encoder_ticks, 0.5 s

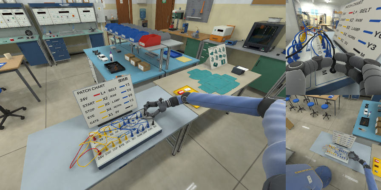R joints 62 58 -89 92 -20 48 138, 755 -181 82, 0 97 -24, 100 0 -1, 3, tips 0 -13 159, 15 11 160, -15 14 161. Torso joints 723. Base. Head -13 38. Camera 141 -27 751, 76 -17 -62, -22 -97 0
2758,2705,1040,3092,1821,2592,3617,3,0,-13,159,15,11,160,-15,14,161,723,0,0,2048,1901,2481

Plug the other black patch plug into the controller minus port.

2754,2702,1039,3087,1823,2594,3614,0,0,1,150,15,2,155,-15,0,154,723,0,0,2048,1901,2481
